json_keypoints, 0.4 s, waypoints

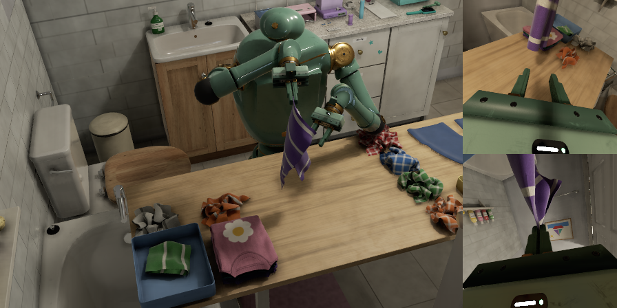R 579 -140 473, 93 -24 -28, 26 97 0, 3. L 459 -9 201, 52 -71 -47, -81 -59 0, 40. Base. Camera 1736 -584 1243, -77 16 -62, 26 96 -7
{"right": {"points": [467.0, -111.0, 505.9, 575.7, -151.3, 472.8, 581.5, -129.3, 472.9]}, "left": {"points": [396.7, 76.8, 257.0, 435.3, -26.4, 200.6, 483.7, 9.1, 200.7]}, "base": [0.0, 0.0, 0.000]}

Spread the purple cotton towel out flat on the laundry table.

{"right": {"points": [466.0, -111.5, 505.4, 574.6, -152.1, 472.4, 580.5, -129.5, 472.5]}, "left": {"points": [397.4, 77.3, 257.1, 435.7, -25.6, 200.1, 484.2, 9.7, 200.5]}, "base": [0.3, -0.1, 0.000]}
